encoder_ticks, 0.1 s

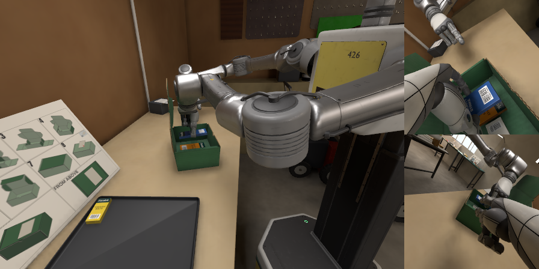R joints 30 77 -37 78 -45 81 84, 525 -416 942, -1 24 -97, 0 97 24, 0, tips 30 105 101, 29 155 105, 5 37 83, -10 34 77. L joints 76 21 -68 96 81 -58 -3, 566 -174 935, -1 3 -100, 0 100 3, 26, tips 15 -21 122, 17 -79 123, 7 -48 70, -11 -45 62. Torso joints 702. Camera 636 527 1263, -14 -89 -43, -98 17 -4
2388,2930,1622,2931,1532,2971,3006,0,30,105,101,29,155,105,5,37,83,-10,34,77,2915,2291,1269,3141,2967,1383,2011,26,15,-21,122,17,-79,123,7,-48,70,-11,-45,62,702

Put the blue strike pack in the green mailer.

2388,2929,1622,2932,1532,2970,3007,0,30,105,101,29,154,105,5,37,83,-10,34,77,2893,2263,1249,3113,2934,1407,2005,10,15,-26,121,17,-74,122,7,-48,69,-11,-45,63,702
